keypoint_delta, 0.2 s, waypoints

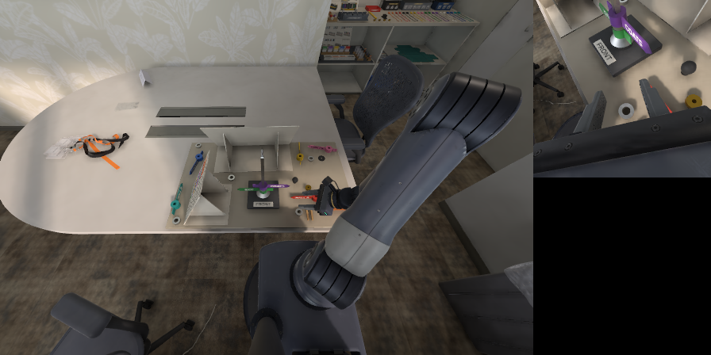R 152 652 327, -69 65 30, 33 -8 94, 50. Base. Head 0 56. Camera 778, 0 83 56, 100 0 0

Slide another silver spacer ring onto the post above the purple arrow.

R501520492496493510508501506 B500500500
